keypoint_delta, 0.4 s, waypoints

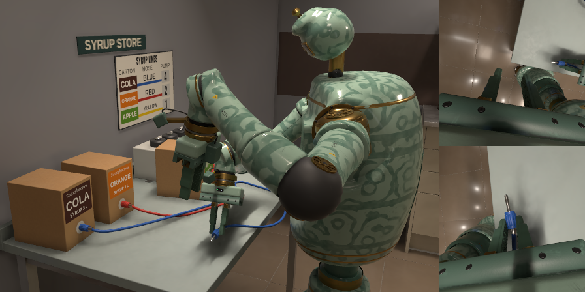R -2 531 1030, -13 90 -41, -95 0 30, 16. L -57 327 813, -18 98 9, 41 -1 91, 35. Base. Camera 1460, 0 28 96, 100 -1 0

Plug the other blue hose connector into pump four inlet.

R523458594509501507538502492 L500500501500500499500500499 B500500500
